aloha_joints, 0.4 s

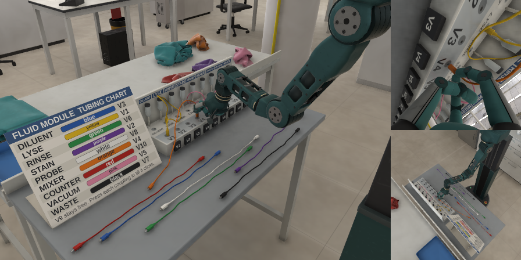R joints 10 21 82 2 -91 -12, 632 -65 970, 79 3 -61, 61 4 79, 14, tips 0 29 107, 7 4 149, -7 4 149. Torso joints 815. Base. Camera -168 782 1625, 59 -60 -54, -72 -69 0
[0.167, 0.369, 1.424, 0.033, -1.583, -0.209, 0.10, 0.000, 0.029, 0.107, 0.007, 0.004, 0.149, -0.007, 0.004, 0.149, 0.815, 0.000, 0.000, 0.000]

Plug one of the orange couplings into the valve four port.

[0.167, 0.369, 1.385, 0.032, -1.552, -0.210, 0.00, 0.000, 0.029, 0.107, -0.003, -0.002, 0.142, 0.003, -0.001, 0.142, 0.814, 0.000, 0.000, 0.000]
